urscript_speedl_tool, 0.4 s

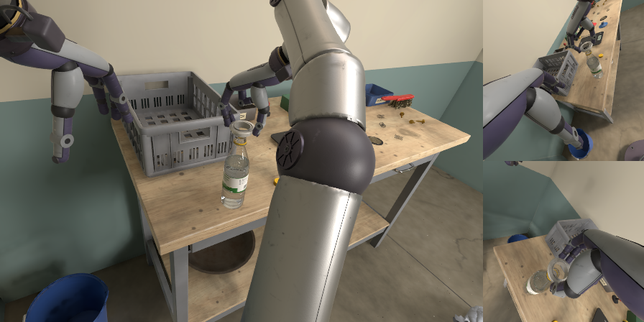R 33 291 548, -1 100 1, -87 -1 49, 52, tips 17 13 137, 25 81 138, 5 81 138, -11 27 70. L -192 222 350, 0 100 0, -27 0 -96, 106, tips 17 12 136, 28 -115 137, 6 -116 138, -18 -116 134. Camera 535, 7 58 81, 99 -11 0

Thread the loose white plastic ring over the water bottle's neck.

speedl(in_tool([-0.001, 0.001, 0.054, -0.01, 0.00, 0.00]), a=5) # right
rq_move(165) # right
set_thumb([0.000, 0.000, 0.000]) # right
set_index([0.000, 0.000, 0.000]) # right
set_middle([0.000, 0.000, 0.000]) # right
set_ring([0.000, 0.000, 0.000]) # right
speedl(in_tool([0.000, 0.000, 0.000, 0.00, 0.00, 0.00]), a=5) # left
rq_move(0) # left
set_thumb([0.000, 0.000, 0.000]) # left
set_index([0.000, 0.000, 0.000]) # left
set_middle([0.000, 0.000, 0.000]) # left
set_ring([0.000, 0.000, 0.000]) # left
